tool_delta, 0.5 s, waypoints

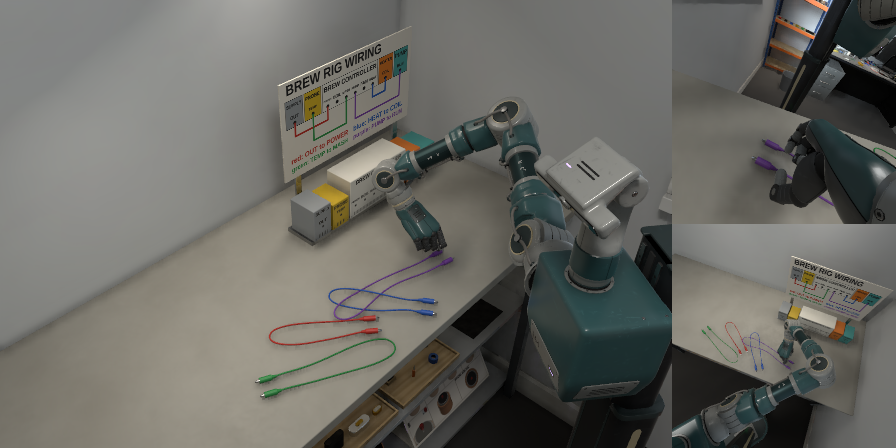R 230 1116 1335, 21 97 15, 58 0 -81, 14, tips 17 26 107, 17 67 108, 6 43 74, -10 40 66, -21 39 59. Base. Camera 1161, -1 62 79, 100 1 0

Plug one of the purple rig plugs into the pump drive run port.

R499500501500500500494t500504498i501492497m500500498r500501499l501501499 B500500500
